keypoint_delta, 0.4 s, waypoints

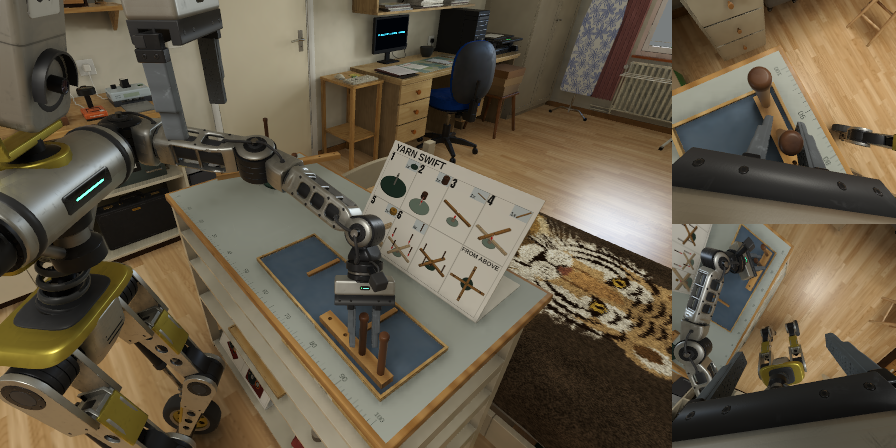R -155 131 419, 0 100 0, -8 0 -100, 110. L 51 588 463, -1 87 -50, -100 0 2, 31. Base. Camera 661, 0 57 82, 100 0 0

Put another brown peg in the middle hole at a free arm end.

R500500500 L499496500533500499471500501 B500500500
